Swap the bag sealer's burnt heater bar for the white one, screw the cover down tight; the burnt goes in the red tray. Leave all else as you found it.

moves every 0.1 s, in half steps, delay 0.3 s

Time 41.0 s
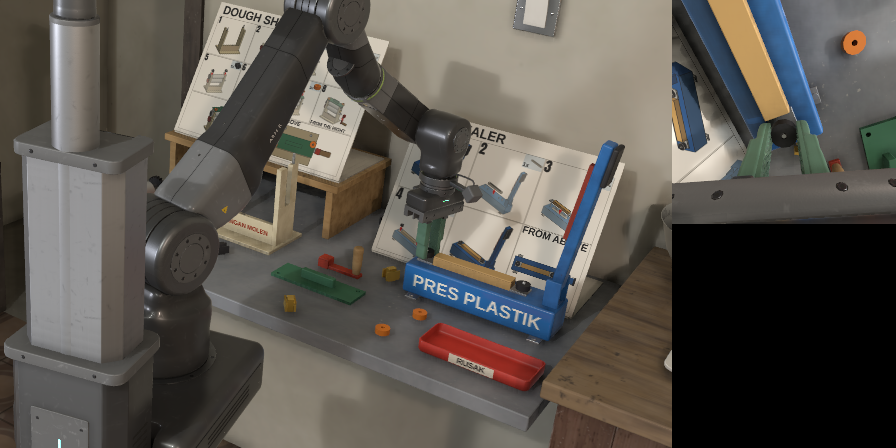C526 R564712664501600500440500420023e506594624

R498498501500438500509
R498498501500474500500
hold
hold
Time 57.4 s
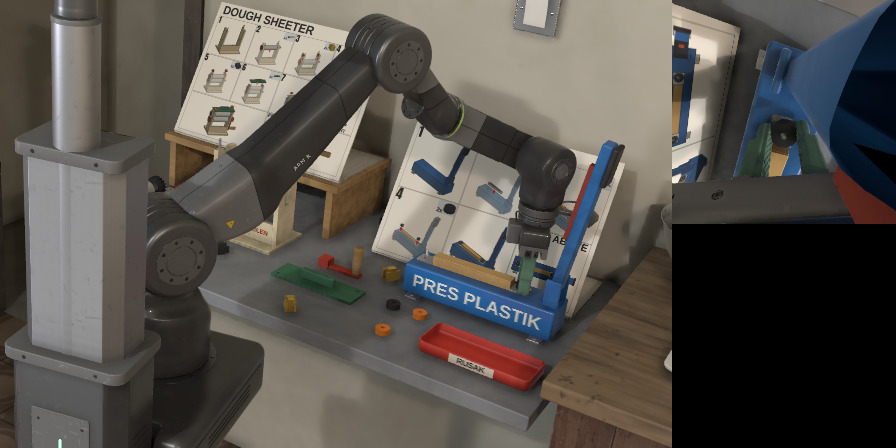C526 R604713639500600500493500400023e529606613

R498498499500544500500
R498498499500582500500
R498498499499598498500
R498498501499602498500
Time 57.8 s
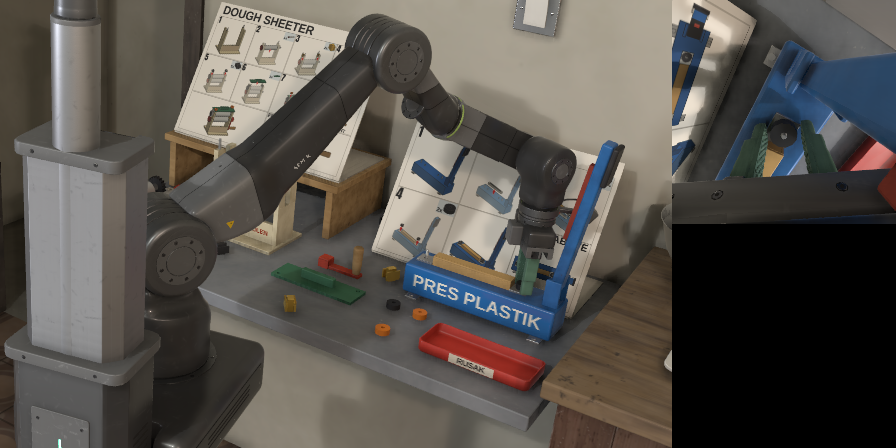C526 R604713639500600500498500400032e529606613

R496498501500602500500
R498498499500594500481
R498498499500562500500
R498498499500526500500
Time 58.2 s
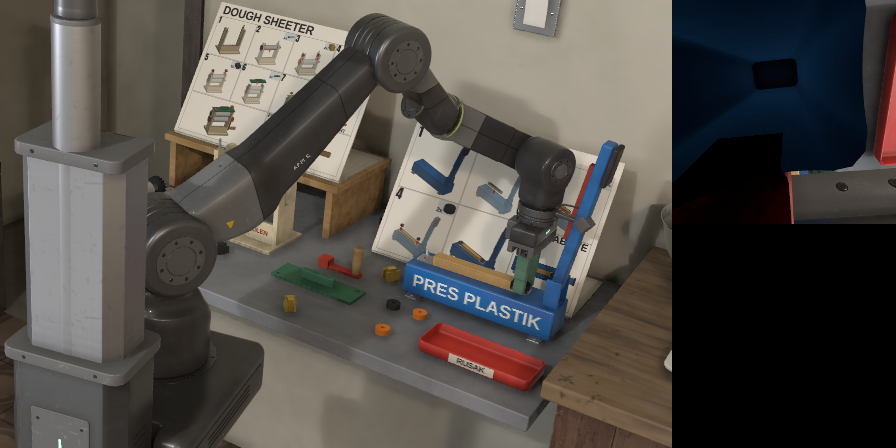C526 R604713639501600500438500421032e529606613

hold
R498498499500494500500
R498498499502456499500
R498498499502418499500
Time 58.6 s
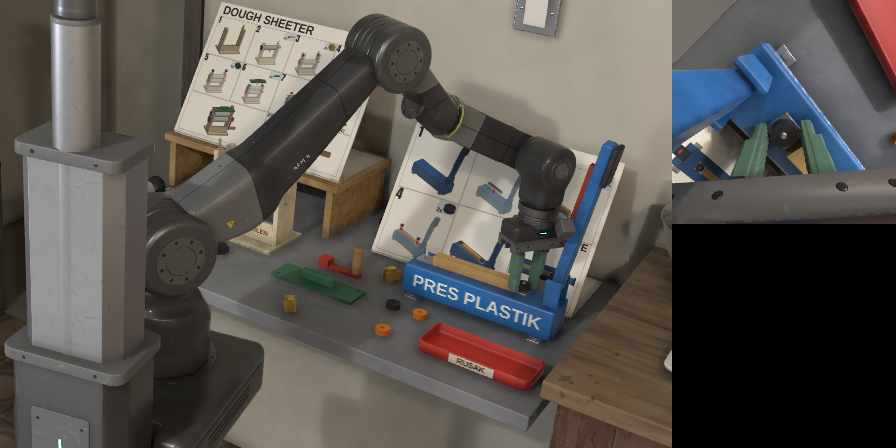C526 R604713639500600499409500459025e529606613

R498498499500402500500
R498498499500400500500
R498498499500398500500
R498498499500404500514
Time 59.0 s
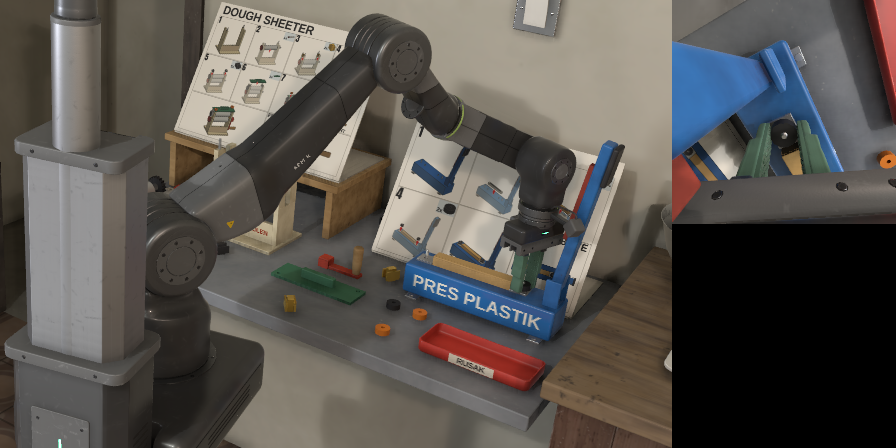C526 R604713639500600500427500432025e529606613

R498498499500438500507
R498498499500476500500
R498498499500494500500
hold
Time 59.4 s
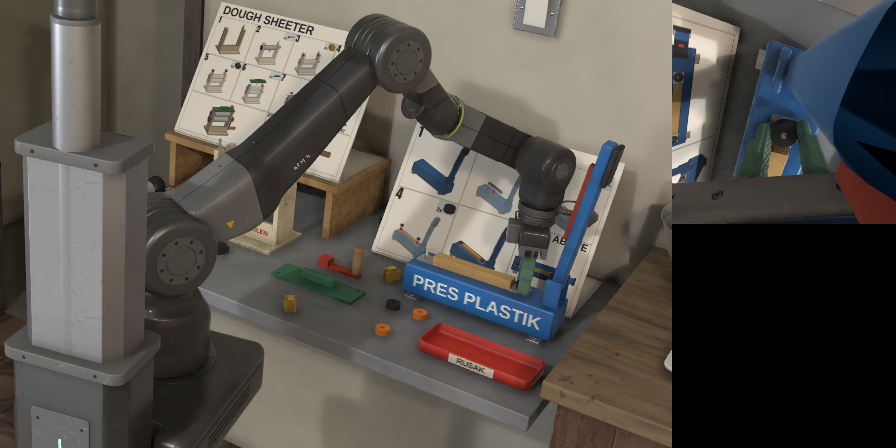C526 R604713639500600500493500400025e529606613

hold
hold
hold
hold
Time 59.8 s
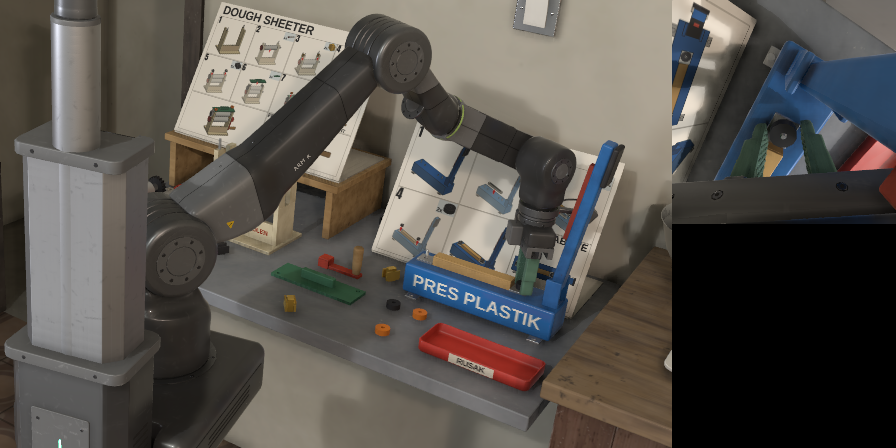C526 R604713639500600500504500400032e529606613

R498498499502544499500
R498498499500586500500
R498498499500600500500
R498498501499600498500
R498496499499602498500
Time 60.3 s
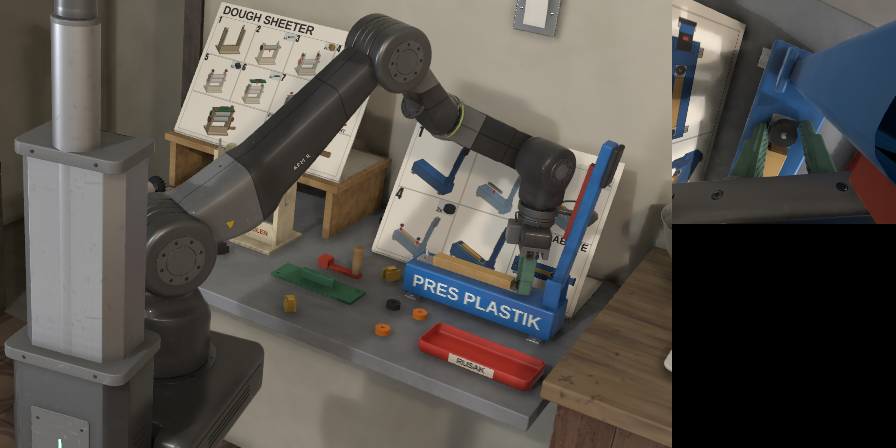C526 R604713639500600500481500402032e529606613

R498498499500596500481
R498498499500562500500
R498498499500524500500
hold
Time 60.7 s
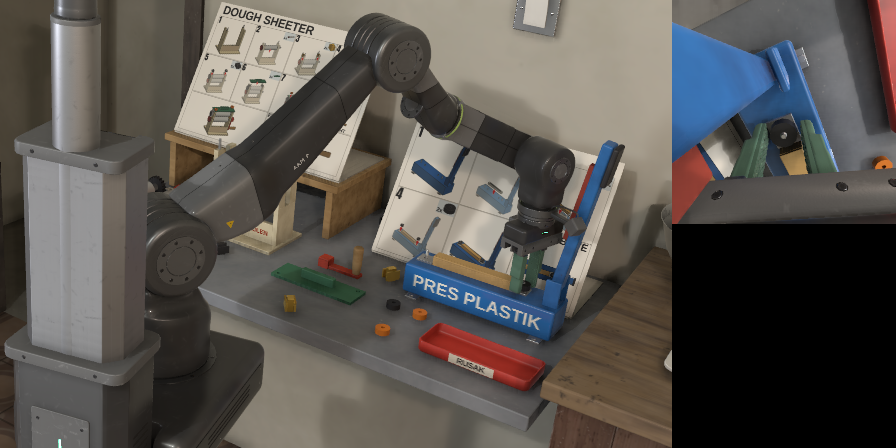C526 R604713639501600499419500442032e529606613

R498496499500494500500
R498496499500458500500
R498496499500418500500
R498496499500402500500
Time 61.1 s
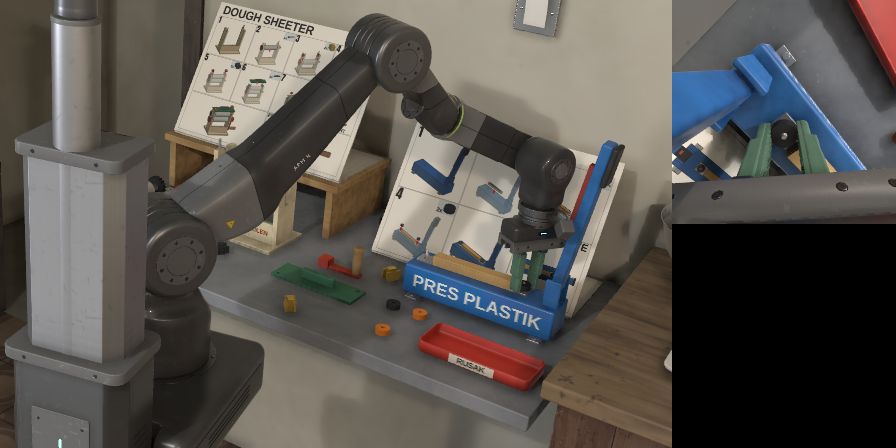C526 R604713639500600499409500458024e529606613

R498496499500400500500
R498496499500398500500
R498496499500404500515
R498498499500438500508
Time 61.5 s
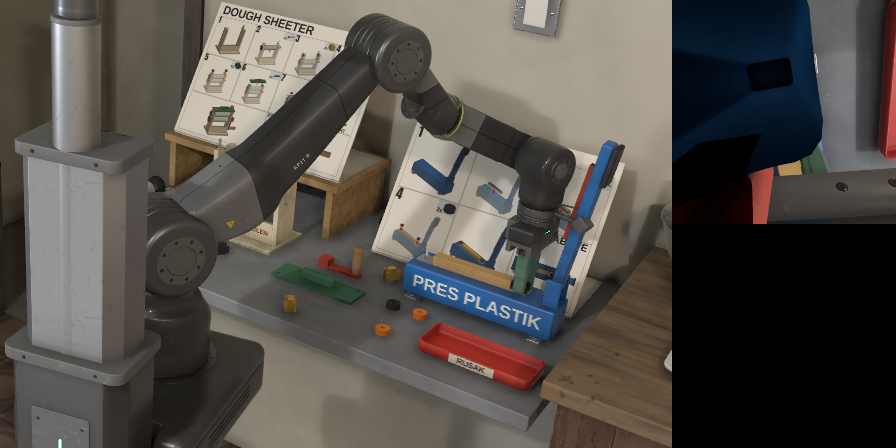C526 R604713639501600500457500410024e529606613

R496498499500474500500
hold
R498498499500506500500
R498498501500544500500
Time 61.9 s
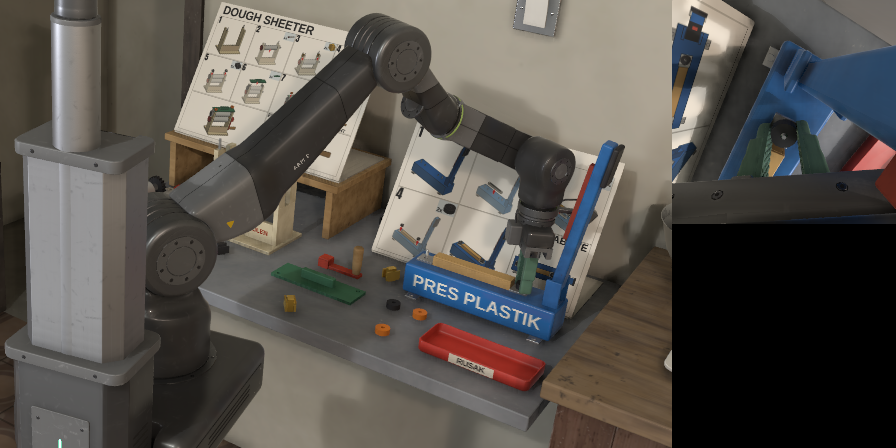C526 R604713639501600500503500400024e529606613

R498498499500582500500
R498498499500598500500
R498496499502602499500
R498496499502602499500
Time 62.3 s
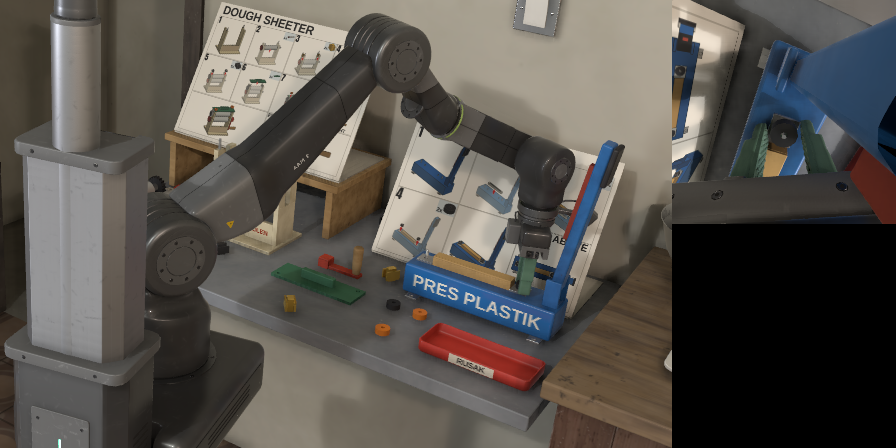C526 R604713639500600500482500402032e529606613

R498498499500594500481
R498498499500562500500
R498498499500526500500
hold
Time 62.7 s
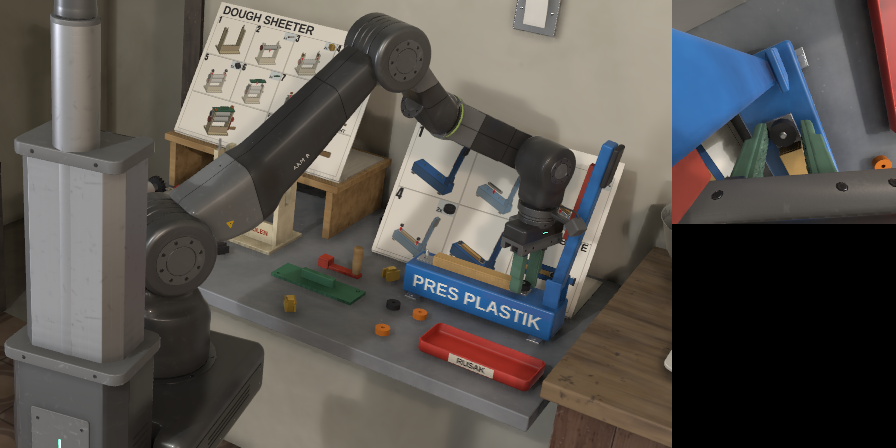C526 R604713639500600500414500449032e529606613

R496498499500492500500
R496498499500456500500
R495498497500418500500
R495498497500402500500
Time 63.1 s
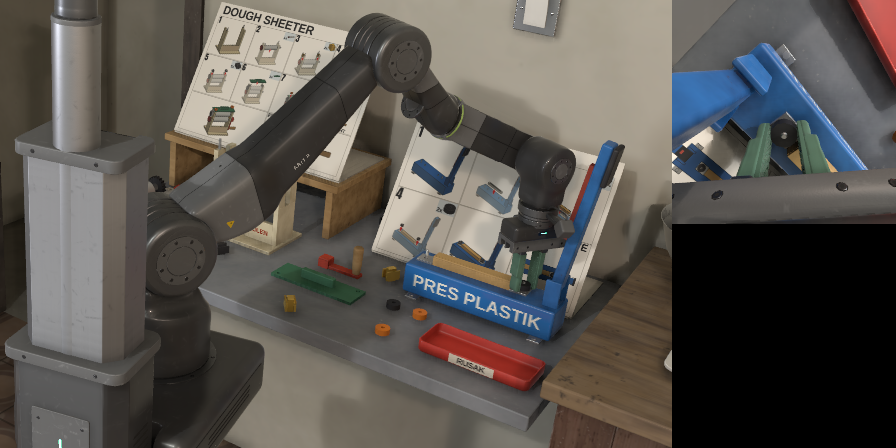C526 R604713639500600500410500457025e529606613

R497498497500398500500
R498498499500396500500
R498498499500402500515
R498498499500438500508
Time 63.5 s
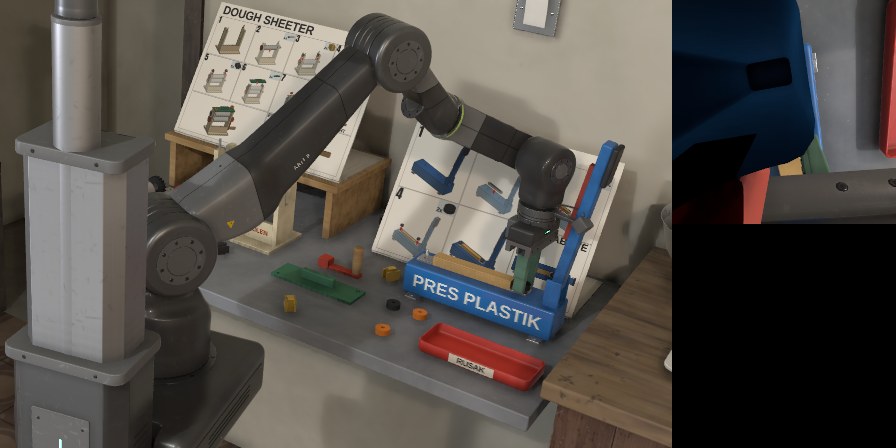C526 R604713639500600500456500410025e529606613

R498498499500474500500
hold
R496498499500506500500
R498498499500544500500
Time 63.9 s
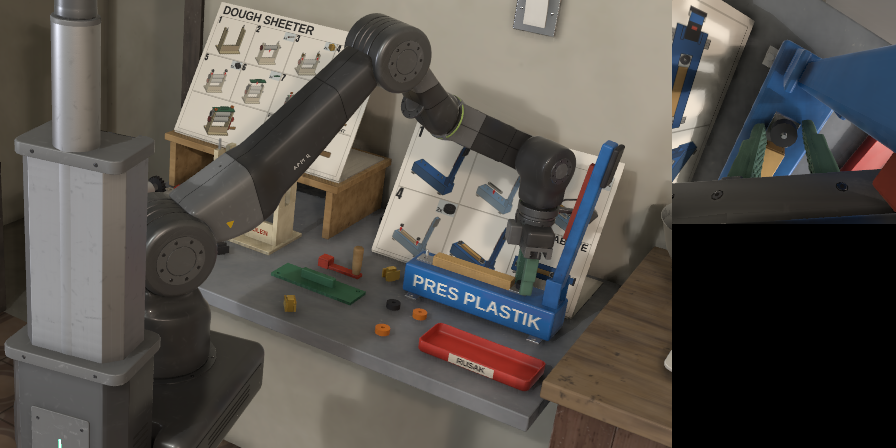C526 R604713639500600500504500400039e529606613

R499498498500582500500
R498498499500598500500
R498498499500600500500
R498496501499602498500
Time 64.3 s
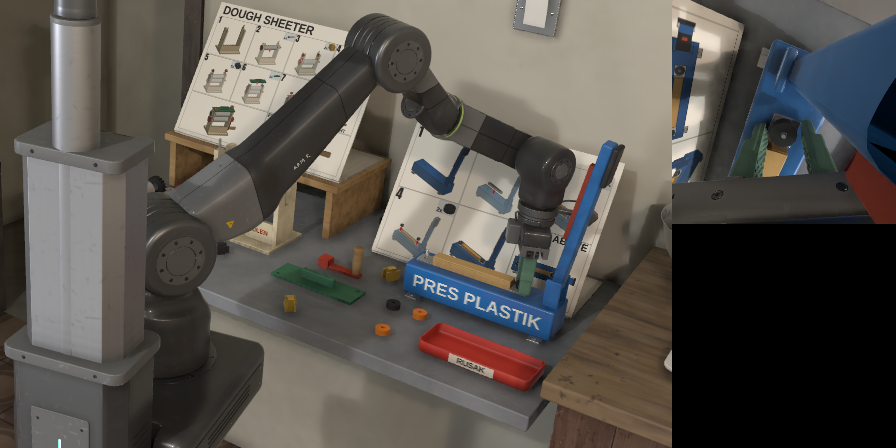C526 R604713639500600500472500404033e529606613

R498498501499596498481
R498498499500562500500
R498498499500524500500
R498496499500506500500
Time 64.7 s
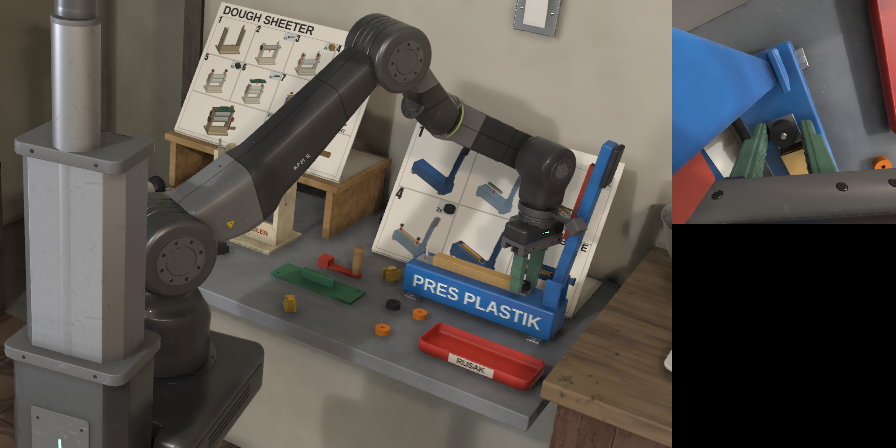C526 R604713639500600499419500442033e529606613

R498496499500494500500
R498496499502458499500
R498496499502418499500
R496496499500400500500
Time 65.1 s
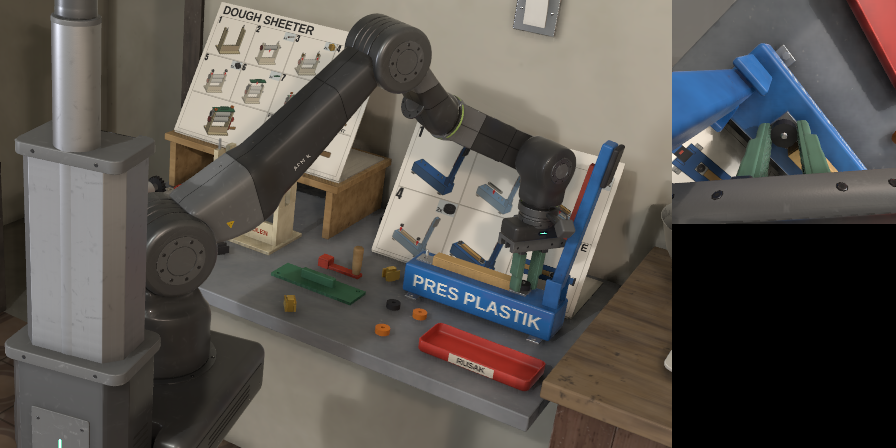C526 R604713639500600499409500458024e529606613

R496496499500398500500
R496496499500400500500
R498496499500406500514
R498496499500438500508
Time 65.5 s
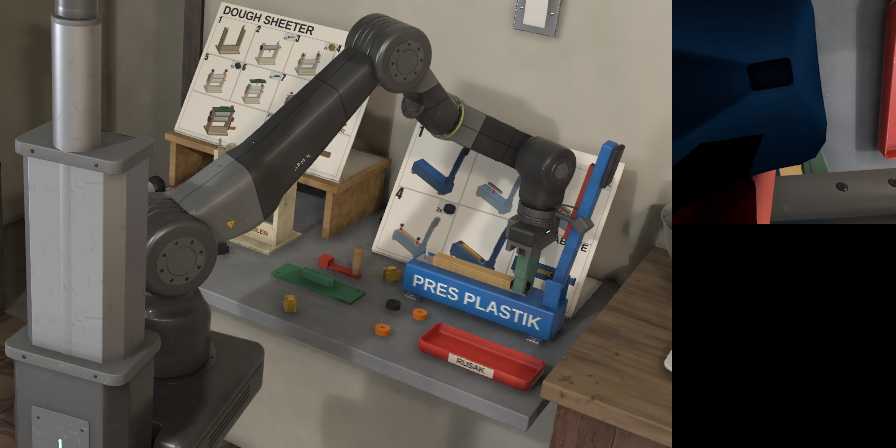C526 R604713639500600500458500409024e529606613

R498496499502474499500
hold
R498498499500506500500
R498500499498542501500
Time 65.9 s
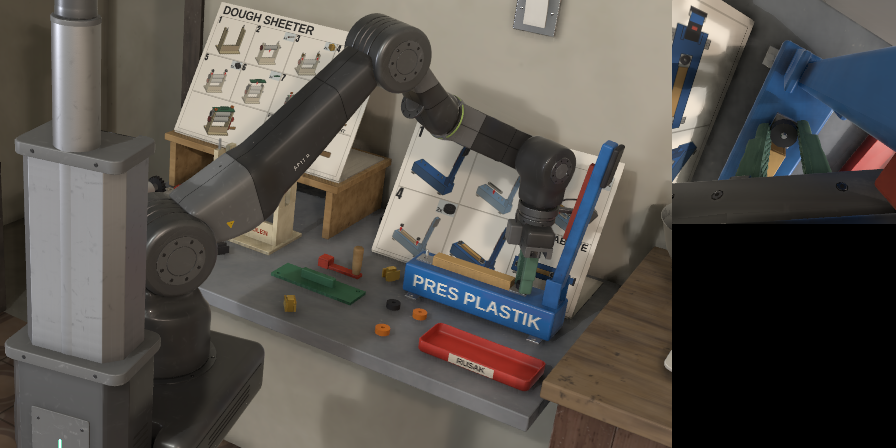C526 R604713639500600500504500400032e529606613

R498498499500582500500
R498498499500600500500
R498498499500602500500
R498498501500600500500
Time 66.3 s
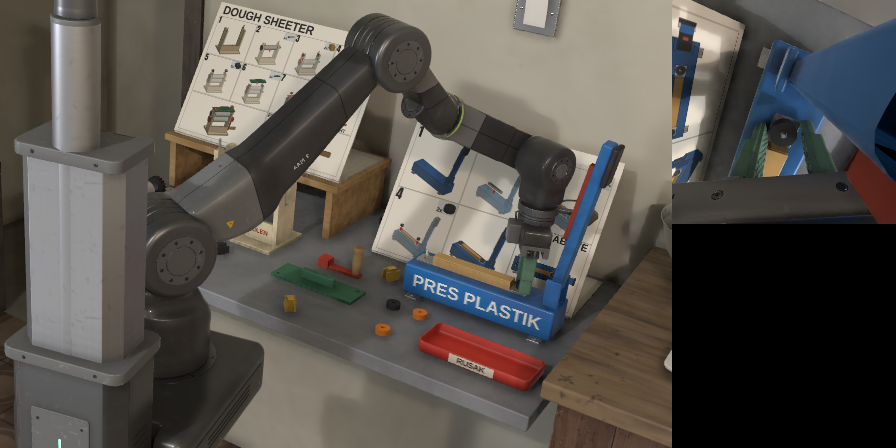C526 R604713639500600500473500404032e529606613

R498498501500594500481
R498498499499562498500
R498498499499526498500
R498496499
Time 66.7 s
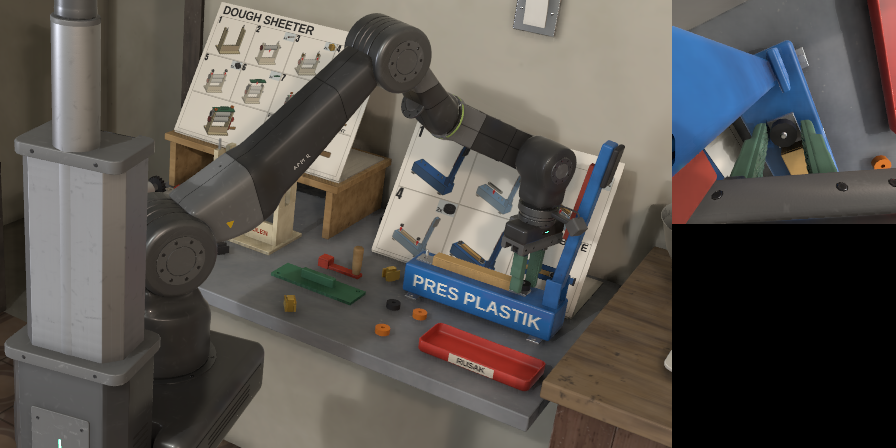C526 R604713639500600500419500441032e529606613

R498496499500494500500
R498498499500456500500
R498496499500418500500
R497498497500402500500
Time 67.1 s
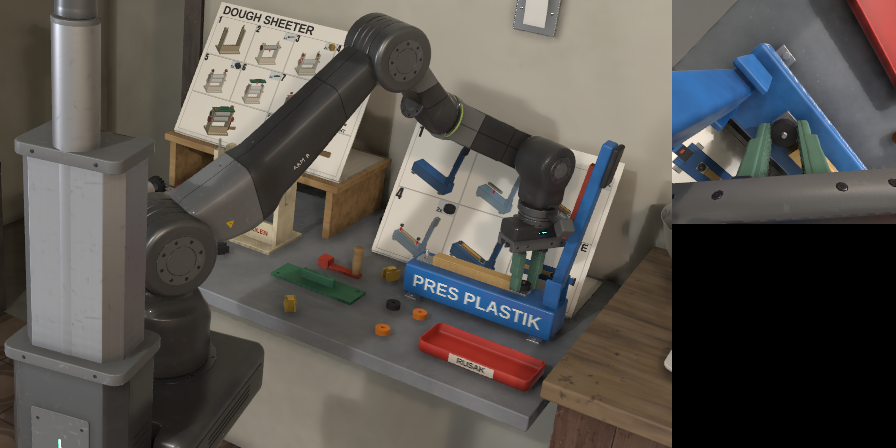C526 R604713639501600499410500457024e529606613

R497498497500400500500
R497498497500398500500
R497498497500404500515
R497498497500438500508
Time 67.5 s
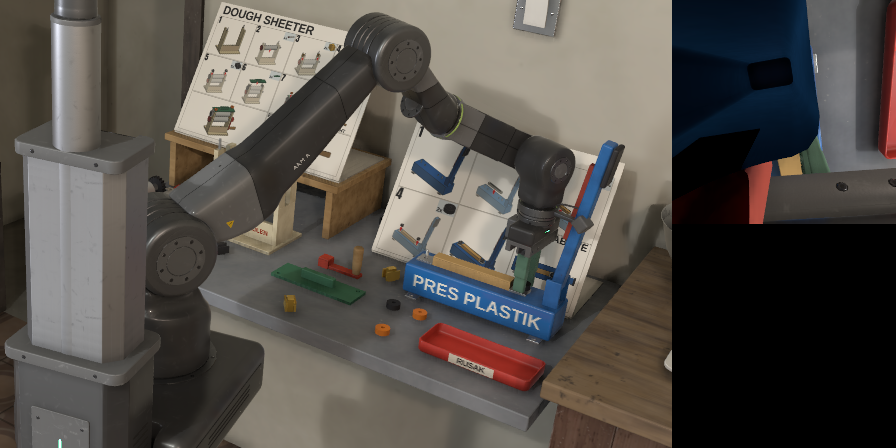C526 R604713639501600500449500414024e529606613

R497498497500476500500
R498498499500494500500
hold
hold
